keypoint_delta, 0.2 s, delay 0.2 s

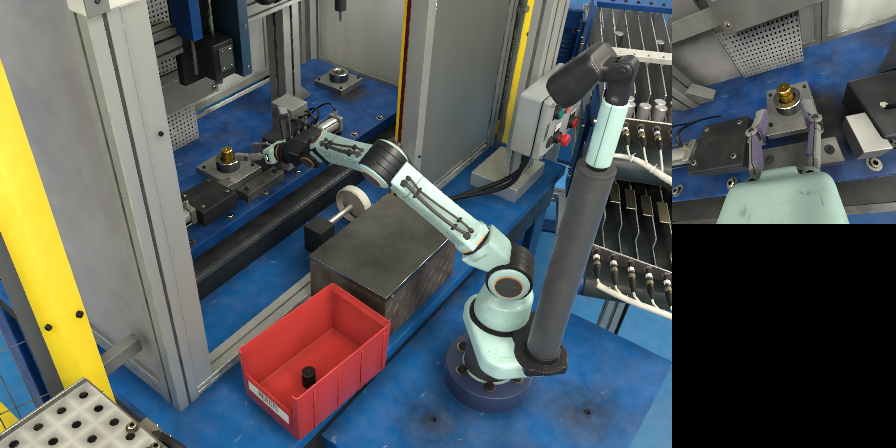R -190 812 1258, -73 36 58, 62 0 78, 42. Camera 1017, 0 63 78, 100 0 0

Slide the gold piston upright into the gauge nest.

R540484468500500500500500500
